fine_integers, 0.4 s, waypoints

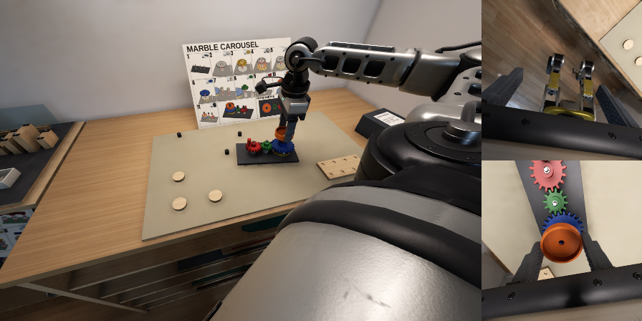R 309 -470 901, -1 0 -100, 75 -66 -1, 57. L 317 128 1114, 0 0 -100, 0 -100 0, 110. Base. Head -46 46. Camera 96 -58 1229, 49 -50 -72, -72 -70 0
30916,-47048,90075,-28605,-12876,61,5658,31651,12841,111402,31409,-5,-2,11000,0,0,0,-7975,7978

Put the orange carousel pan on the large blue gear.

30871,-47322,90074,-28631,-12879,88,4666,31662,12848,111397,31413,-7,1,11000,0,2,4,-7971,7979
